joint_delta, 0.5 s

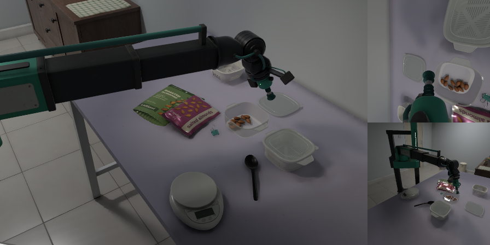R joints -32 90 173 173 -4 -62 -124, 837 470 108, 43 19 -88, -32 -88 -35, 40. Torso joints 530. Camera 749 -403 681, -15 77 -62, 98 19 0

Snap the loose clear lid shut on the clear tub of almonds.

R467488573573530308525500
